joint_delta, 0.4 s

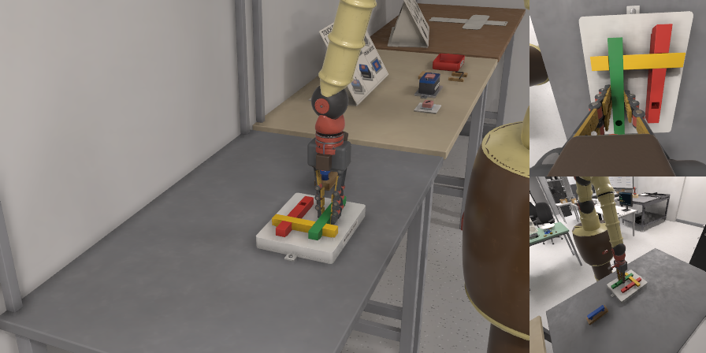R joints 6 32 39 93 0 15 -96, 522 -50 53, 0 0 -100, 100 1 0, 23. Torso joints 419. Base. Camera 36 1302 811, 39 -82 -42, -91 -42 -3

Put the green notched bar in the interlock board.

R499500500500499500502519 B500500500
